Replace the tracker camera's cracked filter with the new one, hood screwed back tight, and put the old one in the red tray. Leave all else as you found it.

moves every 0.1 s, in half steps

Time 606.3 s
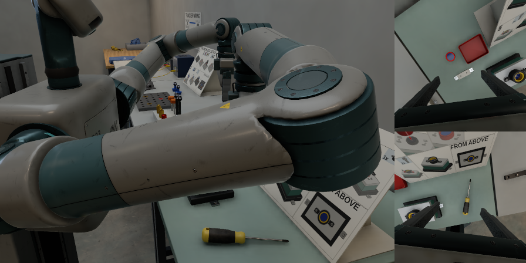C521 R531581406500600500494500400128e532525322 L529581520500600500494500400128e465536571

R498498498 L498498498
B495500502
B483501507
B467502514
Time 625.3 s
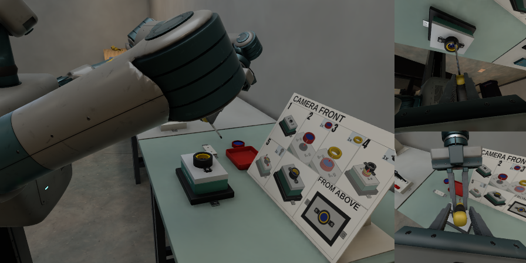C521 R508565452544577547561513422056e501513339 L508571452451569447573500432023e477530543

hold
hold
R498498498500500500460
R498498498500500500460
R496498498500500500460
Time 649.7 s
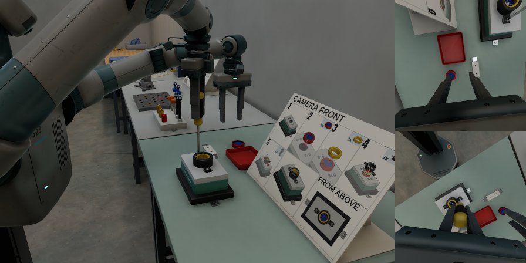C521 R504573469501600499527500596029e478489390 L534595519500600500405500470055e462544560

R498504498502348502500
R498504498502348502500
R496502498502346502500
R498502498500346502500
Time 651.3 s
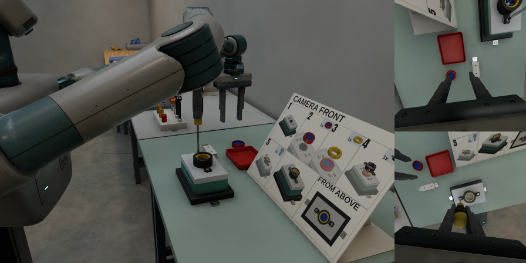C521 R504573469500600500501500400029e499517385 L534595519500600500405500470055e462544560

R498502496500346500500e514538505
R498502498502352498500
R498502498500390498500
hold
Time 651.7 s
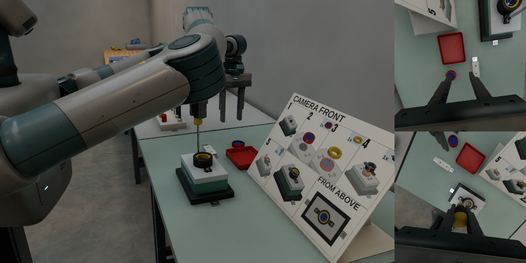C521 R504573469500600500569500428029e501522386 L534595519500600500405500470055e462544560

R500502498500476500500
hold
hold
hold
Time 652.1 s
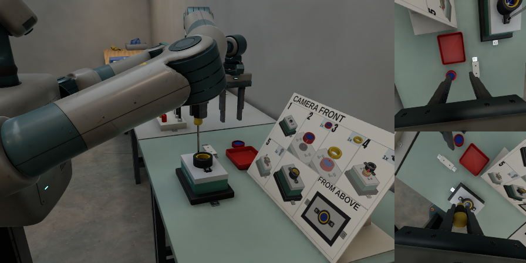C521 R504573469499600500573500432029e501523386 L534595519500600500405500470055e462544560

R498494498e496490500
R496488498500508498500e488470497
R496486498500548498500e482456494
R496486498500596498500e480452496
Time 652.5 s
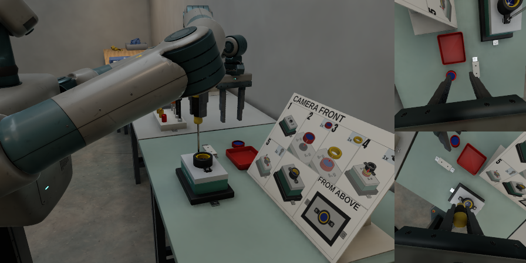C521 R504572469500600500563500423029e499519385 L534595519500600500405500470055e462544560

R496490498500632500500e482460496
R498494498502646500500e484464499
R498496498502650500500
R498498498502650500500
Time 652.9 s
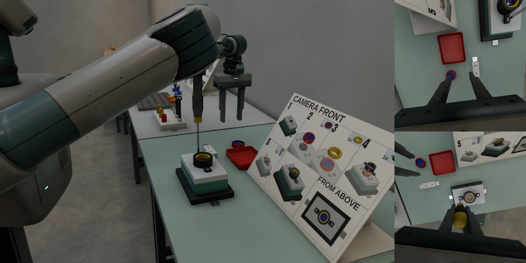C521 R504572469500600500486500401029e496512385 L534595519500600500405500470055e462544560

R498496498500644500500
R498498498500636500500
R498498500500634500500
R500498498500638500500
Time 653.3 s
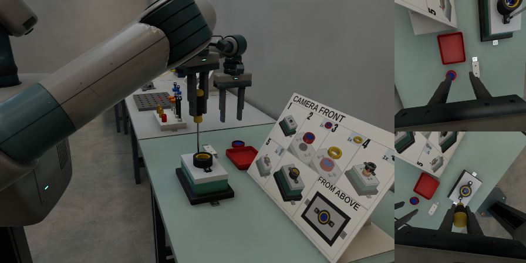C521 R504572469500600500419500441029e493506385 L534595519500600500405500470055e462544560

R500496498500646500500
R500496498500650500500
R498496498500652498500
R498498498500652498500e463456513
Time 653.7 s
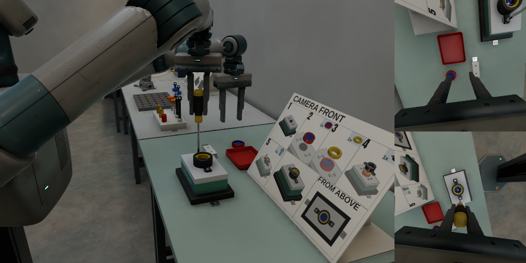C521 R504572469500600500403500522029e489500386 L534595519500600500405500470055e462544560

R498498496500652498500
R498498496502650500500
R498496496500650500500
R498496496500650500500e451458526
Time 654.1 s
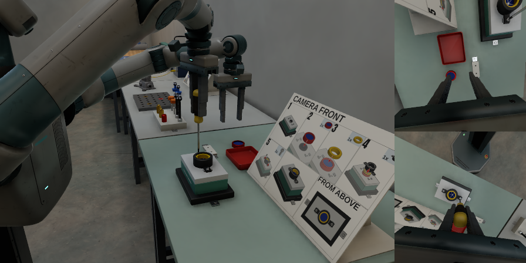C521 R504572469499600500454500589029e482492387 L534595519500600500405500470055e462544560

R498496498500652500500
R498496498500652498500
R496498496500646498500e457474526
R498498496500638500500e476488518
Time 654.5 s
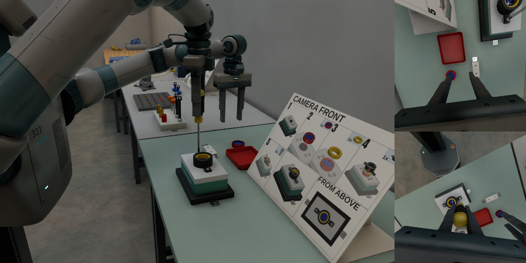C521 R504571469500600500528500596029e473485391 L534595519500600500405500470055e462544560

R498498496500620500500e495500510
R498500496500580500500e510510505
R498504496
R496510496
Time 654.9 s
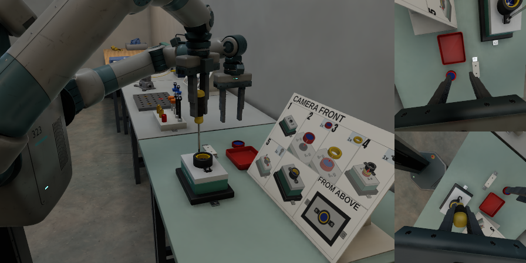C521 R504572469500600500574500568029e472484392 L534595519500600500405500470055e462544560

R496512498500488500500
R496510500500442500500
R498506500500396500500
R500504498500364500500
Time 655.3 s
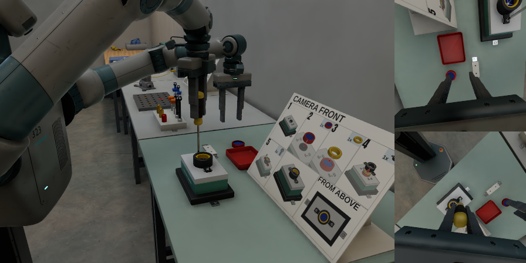C521 R504573469501600499546500589029e476487390 L534595519500600500405500470055e462544560

R500504498500352502500
R500504498502348502500
R498504498502348502500
R496504498502348500500
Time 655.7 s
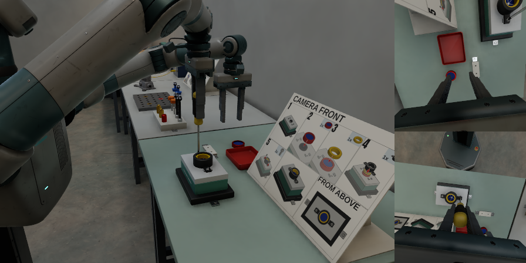C521 R504573469500600500463501593029e484495387 L534595519500600500405500470055e462544560

R496504498502348500500
R496504498500346502500e541554494
R498504498500346502500
R498504496500346502500
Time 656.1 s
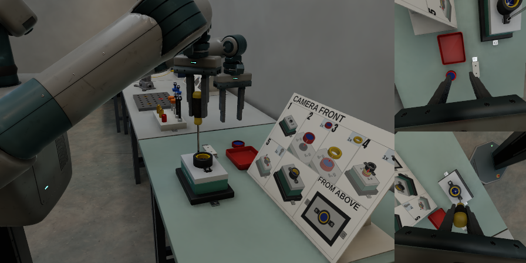C521 R504573469501600500405501531029e491503385 L534595519500600500405500470055e462544560

R498504496500350502500
R498504496500358502500e522540502
R500504496500364502500
R498504496500362500500
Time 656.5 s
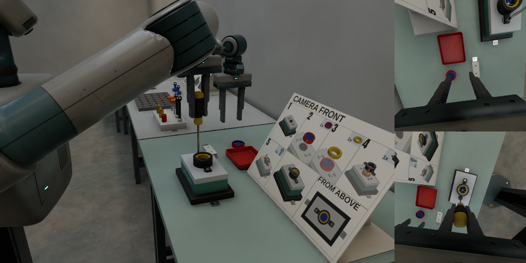C521 R504573469500600500412500452029e495509384 L534595519500600500405500470055e462544560

R498504496500356500500
R498504496500352500500e517538508
R500504498498348500500
R500504498500348498500
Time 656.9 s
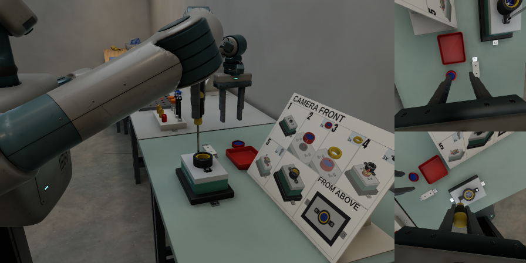C521 R504573469499600500477500403029e498515384 L534595519500600500405500470055e462544560

R498504498500346498500
R500504498500346498500
R500504498500350500500
R500504498500386500500
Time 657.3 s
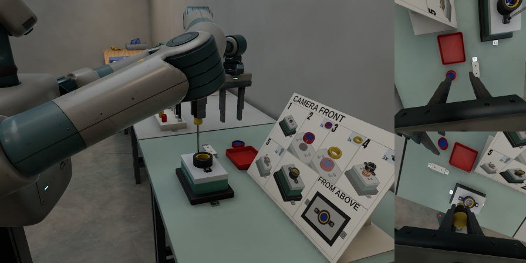C521 R504573469500600500559500419029e500521386 L534595519500600500405500470055e462544560

R500504498500434498500
hold
R498504498502492498500
hold
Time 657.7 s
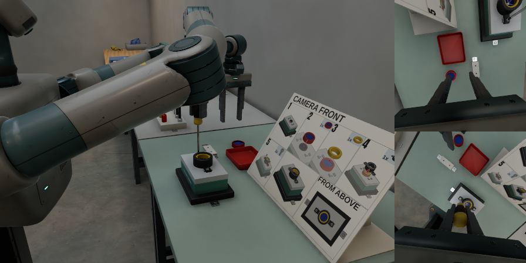C521 R504573469500600500573500432029e501523386 L534595519500600500405500470055e462544560

hold
hold
R498494498e496490500
R498488498500508500500e490474499
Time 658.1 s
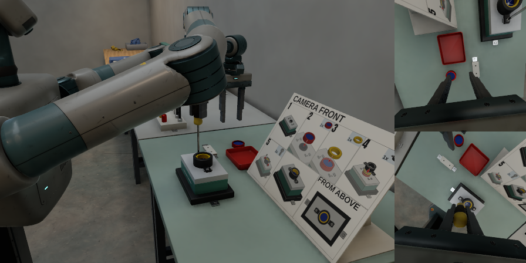C521 R504573469500600500573500432029e501523386 L534595519500600500405500470055e462544560

R498486498500548498500e482454496
R496486498500594498500e480450496
R496490498500630498500e480454498
R496494498502646500500e482462498
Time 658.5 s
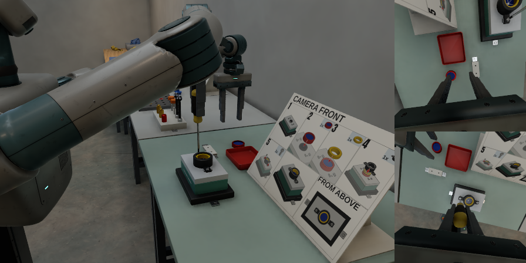C521 R504571469501600500530500404029e498515385 L534595519500600500405500470055e462544560

R498496498502650500500
R500498498502650500500
R498496498500644500500
R498496498500636500500
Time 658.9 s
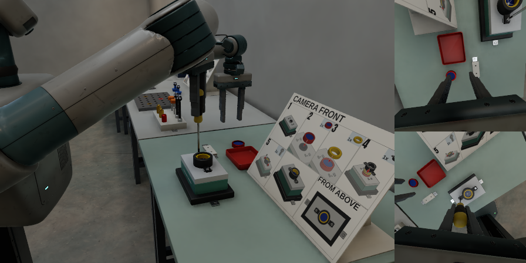C521 R504571469500600500448500415029e495509384 L534595519500600500405500470055e462544560

R498496498500636500500
R500498498502640500500
R500498498502646500500
R498498498502650500500
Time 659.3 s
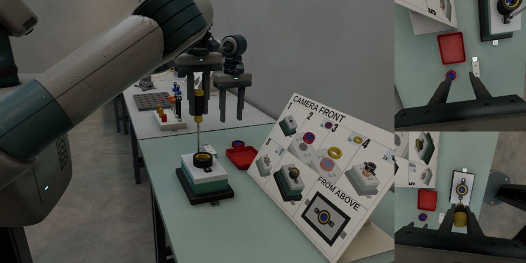C521 R504571469500600500402500479029e491503385 L534595519500600500405500470055e462544560

R498496498500650500500
R498496498500652500500
R498496498500652500500e460456518
R498498496500652498500
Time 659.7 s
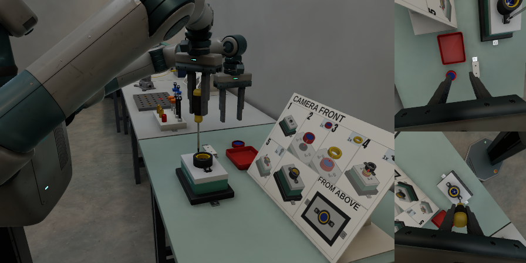C521 R504571469499600500421499562029e486496386 L534595519500600500405500470055e462544560

R498498496500650498500
R498498496500650500500
R498496496500652500500e449462529
R498496496500652500500
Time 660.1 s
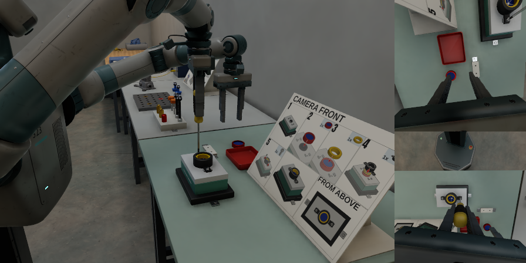C521 R504571469500600500485500599029e478488389 L534595519500600500405500470055e462544560

R498496498500646500500e455472530
R496496498500638500500e476486518
R496498498500620500500e495500510
R498502496500580500500e510508503
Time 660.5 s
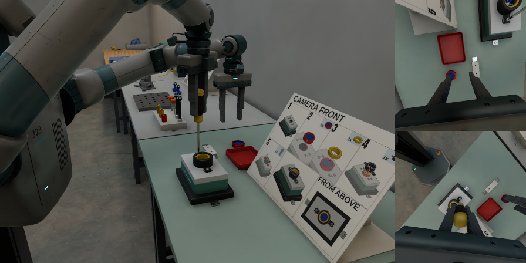C521 R504571469500600500567500575029e472484392 L534595519500600500405500470055e462544560

R498506496
R498510496
R496512498500488500500
R496510500500442500500
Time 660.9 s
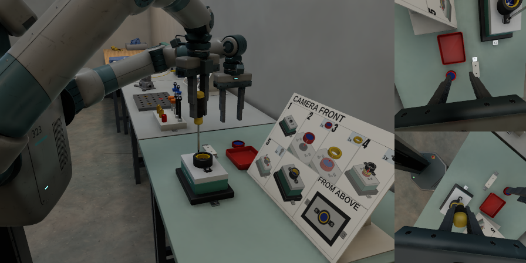C521 R504573469500600500573500568029e473485391 L534595519500600500405500470055e462544560

R498506500500396500500
R498504498500364500500
R500504498502352500500
R498504498502348502500
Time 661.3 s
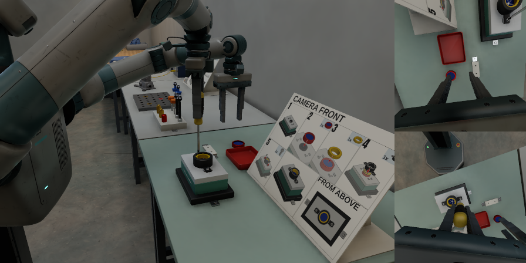C521 R504573469500600500505500600029e480490388 L534595519500600500405500470055e462544560

R498504498502348502500
R498504498500348502500
R498504498500346502500
R498504498500346502500
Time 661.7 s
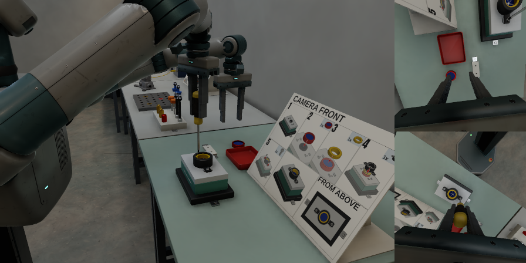C521 R504573469501600499435501576029e488499386 L534595519500600500405500470055e462544560

R498504496502346502500e537554493
R498504496502348502500
R498504496500350500500
R498504496500356500500e524540502
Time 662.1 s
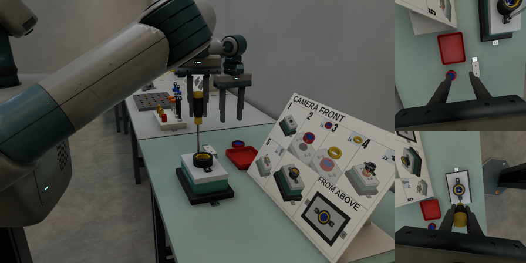C521 R504573469500600500401500489029e493507384 L534595519500600500405500470055e462544560

R498504496500362500500
R498504496500362500500
R498504498500358500500e520540506
R498504498500352500500
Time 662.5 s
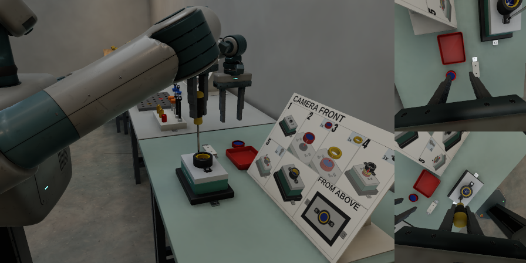C521 R504573469500600500438500421029e497512384 L534595519500600500405500470055e462544560

R500502498498348500500
R498502498500346500500
R500502498500346500500
R498502496500348500500
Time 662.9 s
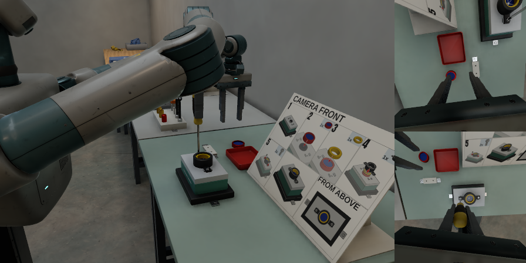C521 R504573469499600500521500402029e499519385 L534595519500600500405500470055e462544560

R498502496500350498500
R498502498500386498500
R500502498500432498500
hold
